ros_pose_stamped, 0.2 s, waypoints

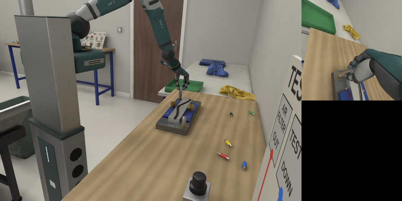R 558 -294 107, -1 0 -100, 85 -53 -1, 11, tips 16 33 124, 21 59 125, 5 60 126. Base. Camera -550 -836 490, 77 53 -36, 58 -81 4
pose: {position: {x: 0.5577, y: -0.2939, z: 0.1067}, orientation: {x: -0.874, y: -0.485, z: 0.003, w: 0.003}}
gripper: {position: 0.0113}
thumb: {thumb_x: 0.0156, thumb_y: 0.0331, thumb_z: 0.1242}
index: {index_x: 0.0211, index_y: 0.0591, index_z: 0.1248}
middle: {middle_x: 0.0045, middle_y: 0.0595, middle_z: 0.1257}
base: {forward: 0.0000, left: 0.0000, turn_left: 0.000}

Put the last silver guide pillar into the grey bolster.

pose: {position: {x: 0.5590, y: -0.2945, z: 0.1046}, orientation: {x: -0.875, y: -0.485, z: 0.003, w: 0.003}}
gripper: {position: 0.0000}
thumb: {thumb_x: 0.0160, thumb_y: 0.0511, thumb_z: 0.1182}
index: {index_x: 0.0200, index_y: 0.0497, index_z: 0.1213}
middle: {middle_x: 0.0045, middle_y: 0.0515, middle_z: 0.1227}
